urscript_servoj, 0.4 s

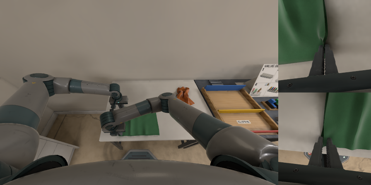R joints 54 -6 -100 105 -125 98 112, 305 139 8, 0 -7 -100, 2 -100 7, 11. L joints 73 35 -108 109 66 -65 -98, 501 139 6, 0 -7 -100, -2 100 -7, 4. Torso joints 828. Base. Head 0 52. Camera 129 1 718, 61 0 -79, 0 -100 0
servoj([0.9449, -0.0999, -1.7507, 1.8391, -2.1764, 1.7047, 1.9574]) # right
rq_move(233) # right
servoj([1.2688, 0.6075, -1.8832, 1.9053, 1.1606, -1.1427, -1.7141]) # left
rq_move(247) # left
set_torso([0.828])
set_base([0.000, 0.000, 0.0000])
set_head([-0.0011, 0.9072])

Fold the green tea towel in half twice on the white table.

servoj([0.9428, -0.1027, -1.7527, 1.8316, -2.1772, 1.7026, 1.9546]) # right
rq_move(245) # right
servoj([1.2650, 0.6058, -1.8872, 1.8995, 1.1592, -1.1438, -1.7149]) # left
rq_move(245) # left
set_head([0.0001, 0.9071])
